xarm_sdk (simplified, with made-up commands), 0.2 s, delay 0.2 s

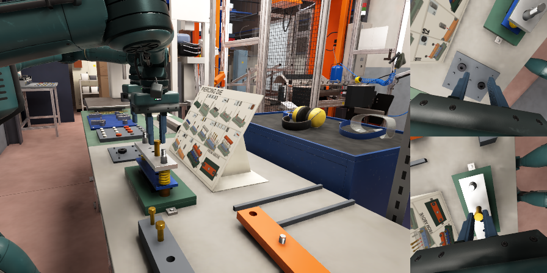R 446 -39 155, 1 1 -100, -100 1 -1, 19. L 475 245 157, 0 0 -100, -97 -25 0, 40. Base. Camera 258 -681 337, 44 86 -25, 89 -45 1
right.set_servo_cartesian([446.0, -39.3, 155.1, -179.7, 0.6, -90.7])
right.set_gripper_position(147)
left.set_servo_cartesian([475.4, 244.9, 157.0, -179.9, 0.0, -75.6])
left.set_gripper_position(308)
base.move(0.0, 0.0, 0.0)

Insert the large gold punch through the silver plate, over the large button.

right.set_servo_cartesian([445.9, -39.2, 144.8, -179.7, 0.6, -90.7])
right.set_gripper_position(61)
left.set_servo_cartesian([475.3, 244.7, 157.3, -179.9, 0.0, -75.6])
base.move(0.3, 0.1, 0.0)
